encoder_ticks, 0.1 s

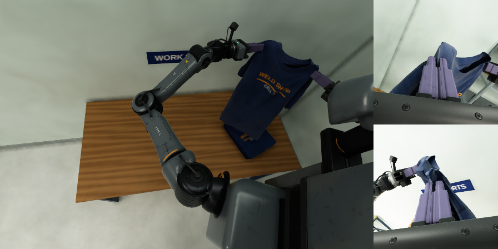R joints 63 59 -49 114 -21 2 -76, 593 -115 762, 59 80 1, 76 -56 -34, 3. L joints 74 50 -59 90 -22 21 -81, 674 124 760, 50 -87 0, -81 -47 35, 4. Torso joints 691. Base. Camera -44 285 1271, 44 6 -89, 28 -96 8
2760,2716,1493,3345,1809,2074,1184,3,2891,2617,1373,3076,1793,2284,1131,4,691,0,0,2048

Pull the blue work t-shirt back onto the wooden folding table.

2761,2715,1493,3344,1808,2074,1184,0,2892,2616,1373,3074,1794,2283,1130,6,691,-10,66,1991
